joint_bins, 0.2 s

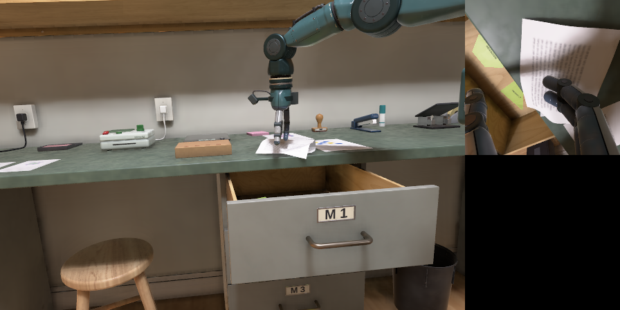R joints -1 -45 76 31 -4 71 71, 540 336 236, 7 -1 -100, 91 -41 7, 64, tips 0 -71 118, 10 7 123, -10 7 123. Torso joints 662. Camera -228 532 336, 98 -8 -18, -9 -99 -5

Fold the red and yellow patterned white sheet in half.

115 148 133 122 134 131 129 155 128 128 128 128 128 128 128 128 128 128
